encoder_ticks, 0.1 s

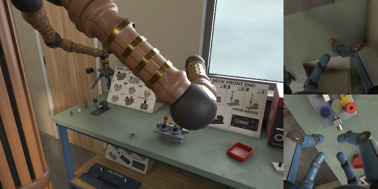R joints 67 50 -97 108 50 -95 90, 587 -281 149, 0 1 -100, 66 -75 -1, 50, tips 0 -35 179, 34 0 179, 0 35 179, -35 0 179. L joints 71 63 -98 64 72 -68 -128, 656 639 76, 6 -6 -100, 57 82 -1, 14, tips 0 18 177, 144 0 160, 0 -16 177, -144 0 159. Torso joints 581. Base. Camera -91 -793 606, 57 74 -35, 79 -61 -1
2806,2618,941,3276,2618,962,3077,50,0,-35,179,34,0,179,0,35,179,-35,0,179,2858,2769,932,2776,2870,1271,591,14,0,18,177,144,0,160,0,-16,177,-144,0,159,581,0,0,2048

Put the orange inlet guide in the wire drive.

2869,2639,929,3262,2635,981,3012,50,0,-34,179,35,0,179,1,34,179,-34,1,179,2849,2768,934,2763,2871,1277,582,20,0,20,179,146,0,158,0,-20,178,-146,0,158,580,0,0,2048
